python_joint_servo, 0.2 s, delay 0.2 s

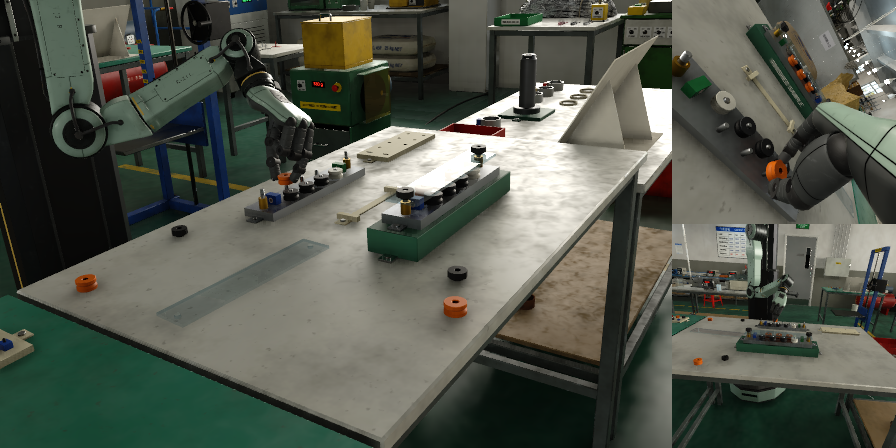R joints -59 -9 124 -43 -99 34, 372 216 57, 8 -32 -94, 99 10 5, 13, tips 18 33 149, 21 76 150, 8 54 75, -13 52 67. Torso joints 655. Base. Camera 1269 -639 435, -63 69 -37, 76 65 -6
arm.servo_j([-1.037, -0.156, 2.169, -0.744, -1.722, 0.600])
arm.gripper.move(0.013)
arm.move_thumb(0.018, 0.033, 0.149)
arm.move_index(0.021, 0.076, 0.150)
arm.move_middle(0.008, 0.054, 0.075)
arm.move_ring(-0.013, 0.052, 0.067)
torso.move(0.655)
base.move(0.000, 0.000, 0.000)

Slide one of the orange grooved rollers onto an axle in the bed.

arm.servo_j([-1.037, -0.158, 2.160, -0.743, -1.714, 0.607])
arm.gripper.move(0.000)
arm.move_thumb(0.020, 0.044, 0.147)
arm.move_index(0.022, 0.066, 0.148)
